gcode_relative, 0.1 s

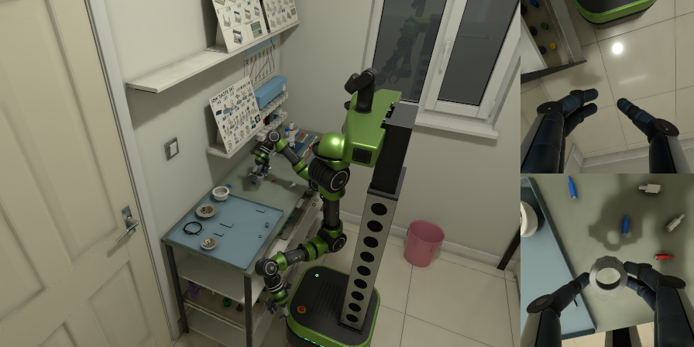R 549 -124 901, 14 2 -99, -22 -97 -5, 44, tips 0 -31 145, 12 30 147, -12 31 147. L 160 478 675, 0 0 -100, -94 35 0, 26, tips 0 22 146, 12 -21 146, -12 -21 146. Base. Camera -166 1298 1980, 37 -74 -56, -89 -45 0

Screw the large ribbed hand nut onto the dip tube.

T1 G91 G1 X-1.3 Y-27.8 Z7.4 A-0.5 B-1.8 C-2.5 S29.4
T2 G91 G1 X0.0 Y0.0 Z0.0 A0.0 B0.0 C0.0 S26.1
